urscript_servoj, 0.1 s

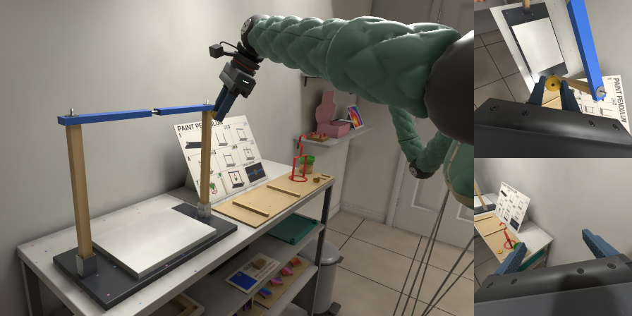R joints 9 41 41 132 -100 85 -30, 573 -516 408, 84 43 -34, 54 -76 36, 110. L joints 100 71 -88 114 -105 85 90, 754 448 354, 42 12 -90, 68 -70 23, 29. Torso joints 736. Base. Camera 379 1115 465, 41 -87 -28, -90 -44 6
servoj([0.1520, 0.7080, 0.7116, 2.3125, -1.7440, 1.4840, -0.5277]) # right
rq_move(0) # right
servoj([1.7416, 1.2340, -1.5350, 1.9979, -1.8348, 1.4897, 1.5791]) # left
rq_move(188) # left
set_torso([0.736])
set_base([0.000, 0.000, 0.0000])

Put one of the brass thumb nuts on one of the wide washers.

servoj([0.1516, 0.7077, 0.7108, 2.3121, -1.7449, 1.4836, -0.5284]) # right
servoj([1.7605, 1.2441, -1.5243, 1.9049, -1.8124, 1.5160, 1.5641]) # left
rq_move(219) # left
set_base([0.000, 0.000, 0.0002])
